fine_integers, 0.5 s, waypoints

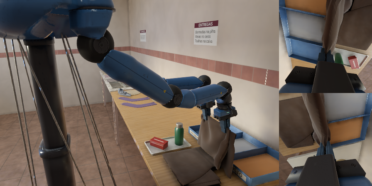R 709 -87 239, 15 0 -99, 99 -1 15, 9. L 709 75 242, 15 0 -99, -99 0 -15, 8. Base. Camera 34 -865 720, 26 93 -28, 96 -28 -4
70868,-8738,23901,21494,21377,1516,889,70928,7479,24184,-21387,21477,-1644,823,0,0,0

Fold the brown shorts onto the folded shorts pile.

66536,-8844,21523,20835,20720,2758,526,66674,7518,21752,-20722,20804,-2885,455,-4,-17,-2
